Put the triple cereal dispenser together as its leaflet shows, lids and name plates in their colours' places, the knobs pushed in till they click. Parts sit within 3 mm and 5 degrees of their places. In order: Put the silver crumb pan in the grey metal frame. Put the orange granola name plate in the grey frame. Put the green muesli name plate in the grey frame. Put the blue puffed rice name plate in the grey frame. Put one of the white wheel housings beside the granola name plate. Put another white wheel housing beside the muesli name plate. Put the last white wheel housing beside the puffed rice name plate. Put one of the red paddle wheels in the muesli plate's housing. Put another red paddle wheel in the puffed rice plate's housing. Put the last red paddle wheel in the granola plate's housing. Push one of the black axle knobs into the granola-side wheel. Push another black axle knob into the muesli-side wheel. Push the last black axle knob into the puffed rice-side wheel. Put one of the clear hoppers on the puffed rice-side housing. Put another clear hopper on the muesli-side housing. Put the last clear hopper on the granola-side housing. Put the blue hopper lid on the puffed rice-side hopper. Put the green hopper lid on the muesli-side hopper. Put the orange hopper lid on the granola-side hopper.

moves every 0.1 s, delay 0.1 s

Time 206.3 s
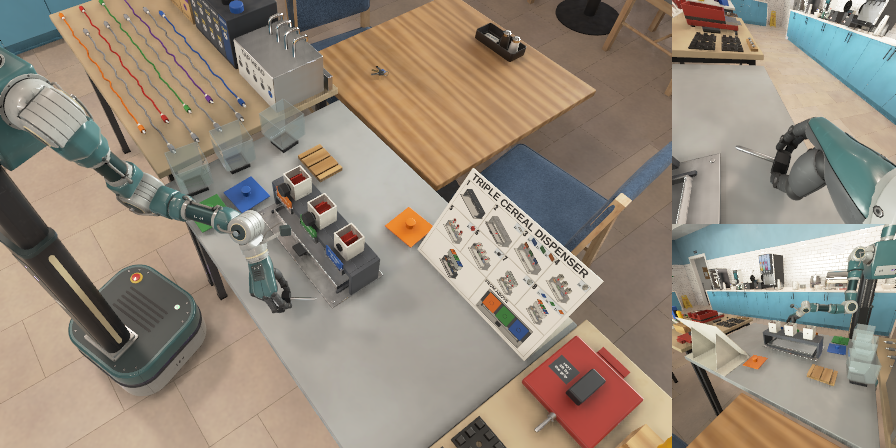C555 R468816414542591499496501400031t514523624i524569626m507569625r490541557l478542551e371778472

R501487501500497500500t503530491i498485496m499485495r500502499
R505479504500493500500t504533489i498484495m499484494
R509475507500488500500t504535487i497482494m499483493
R514474510500482499500
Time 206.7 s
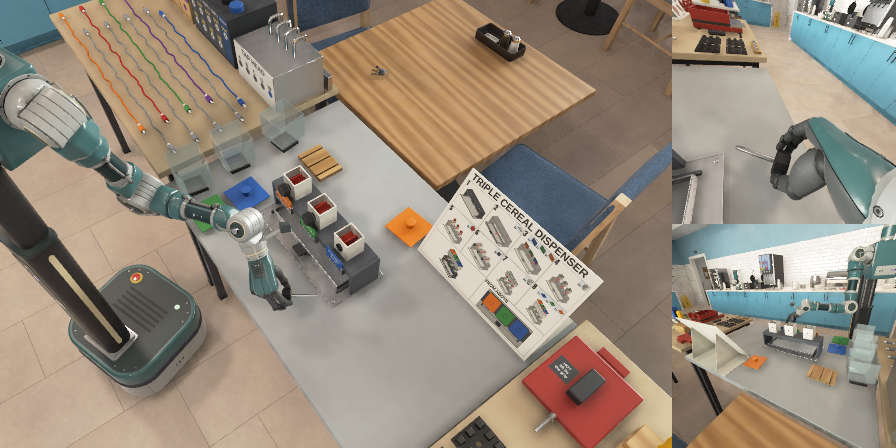C555 R469811415542591502503501400031t514523624i524568625m507569625r490543556l478542551e371778471

R517473512500478499500i497482495
R519473513500475499500
R520474514500475499500t505536487
R518478512500478499500t505535487
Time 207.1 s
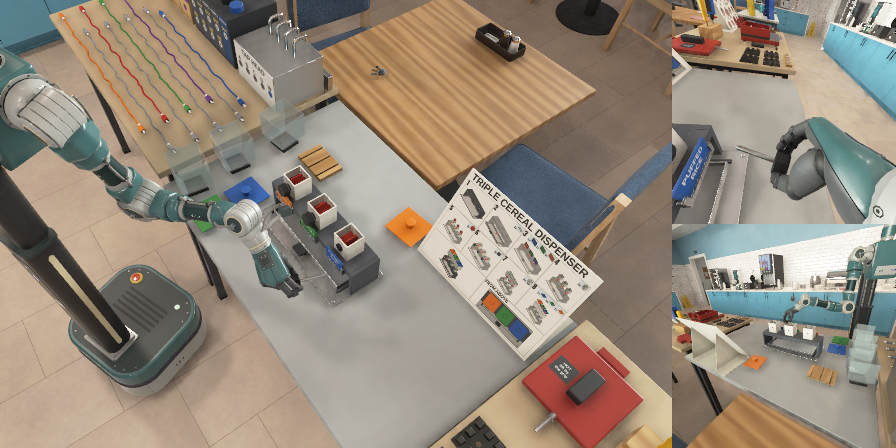C555 R476800421540590514533500405031t514523624i524569626m507569625r490543556l478542551e373779463

R514482510500481499500t505533489i498483495m498484494
R510487508500486499500t504532489
R507492505500490500500t504530490i498484495m499485495
R504497504500494500500m500486495
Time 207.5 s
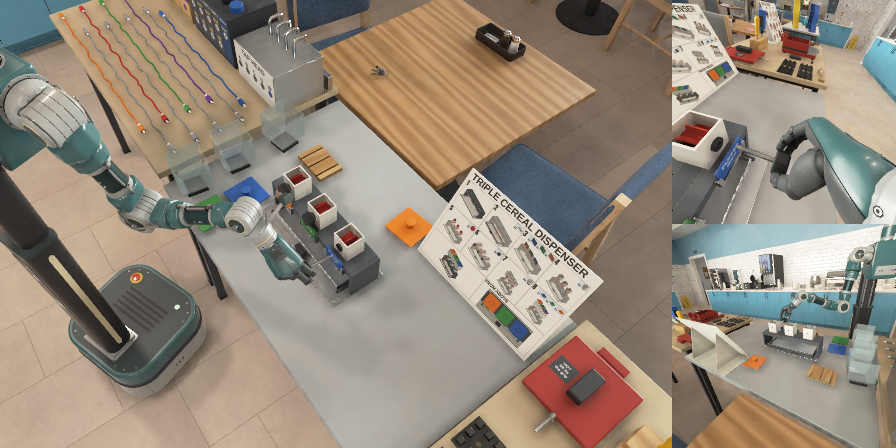C555 R482794425537590523554500416031t514523624i524569626m506569625r490543556l478542551e375778457

R501500502t504529491
R500501501501499499500
Rt503529491i499485496
hold
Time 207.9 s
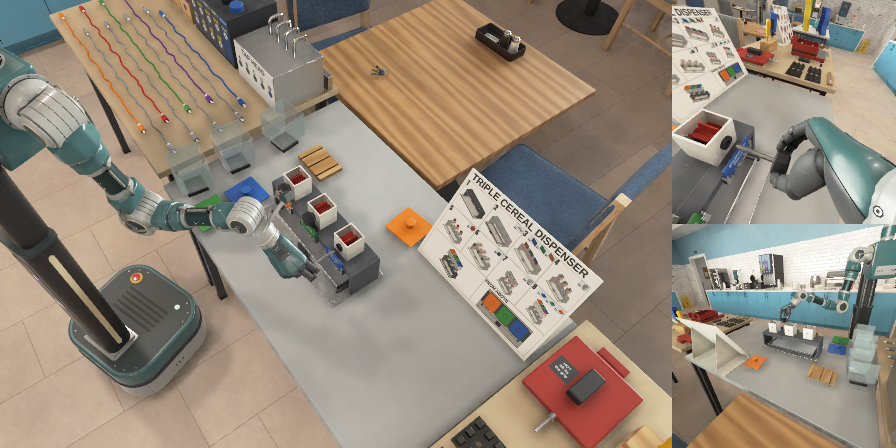C555 R483794426536590525557500418031t515523624i523569626m506569625r490543556l478542551e375778456

hold
R503499503499498500500t503528491m499487495
R508499506498497499500
R513499509e510497497
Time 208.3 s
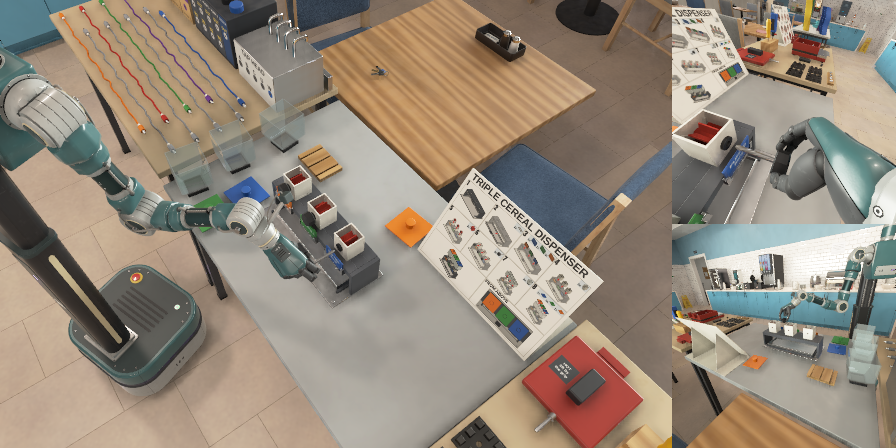C555 R484794427535590525559499419031t515523624i524568626m506569625r490543556l478542551e376778456

R515499512t503530491m499486495
R520498515500500500500
R523499518
R524499518
